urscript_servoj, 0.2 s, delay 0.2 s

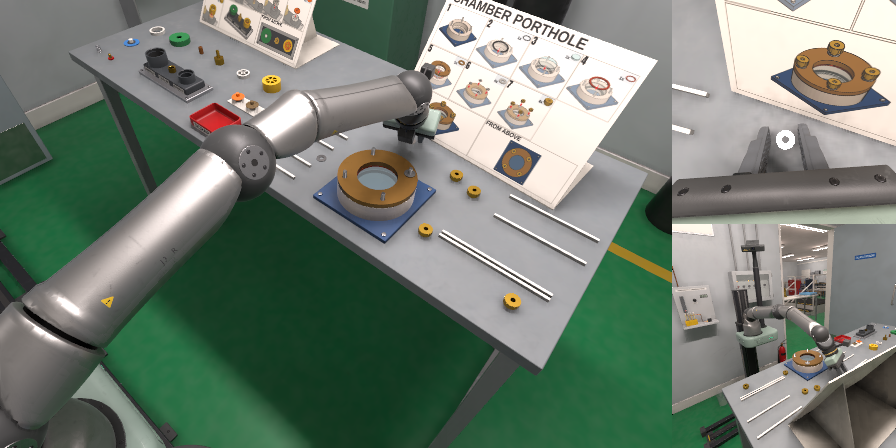R joints -9 75 -35 33 56 49 141, 891 47 18, 54 20 -82, 34 -94 0, 31. Torso joints 505. Base. Camera 174 -328 621, 50 41 -76, 66 -75 2
servoj([-0.1637, 1.3031, -0.6086, 0.5783, 0.9811, 0.8473, 2.4545])
rq_move(183)
set_torso([0.505])
set_base([0.000, 0.000, 0.0000])

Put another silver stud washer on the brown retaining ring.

servoj([-0.1632, 1.3067, -0.6061, 0.5797, 0.9825, 0.8413, 2.4509])
rq_move(213)
set_base([0.000, 0.000, -0.0001])
